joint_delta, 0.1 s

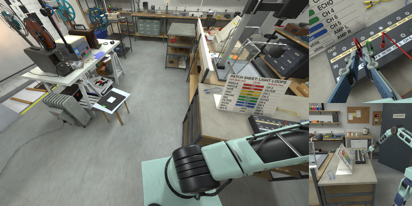R joints 90 62 -4 70 77 42 -111, 170 -749 981, 59 -48 -65, -63 -78 -1, 10. Torso joints 455. Base. Camera -4 122 1588, 64 -10 -76, -16 -99 0

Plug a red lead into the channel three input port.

R499525503472493509492490
